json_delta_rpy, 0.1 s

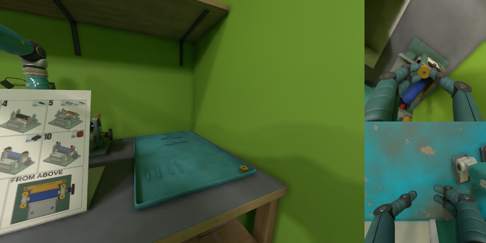R -84 -336 347, 0 0 -100, 34 94 0, 33, tips 0 -26 146, 12 24 147, -12 24 147. L 115 779 972, 1 0 -100, -21 98 0, 14, tips 0 15 144, 12 -17 146, -12 -14 146. Base. Head 46 11. Camera 171 68 1045, 68 70 -19, 72 -70 0

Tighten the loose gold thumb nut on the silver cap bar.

{"left": {"position": {"x": 0.3, "y": 0.2, "z": -0.4}, "rotation": {"roll": 0.2, "pitch": 0.1, "yaw": -12.2}, "grip": 0.00}}
